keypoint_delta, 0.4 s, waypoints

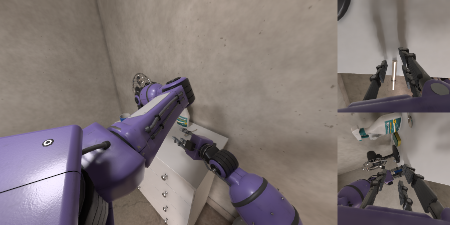R 64 386 454, -47 24 85, -32 85 -42, 40. L -158 501 624, 0 100 0, 90 0 -44, 40. Camera 547, 0 49 87, 100 0 0

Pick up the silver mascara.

R500500500500500500499499501 L501524500470499515529500486
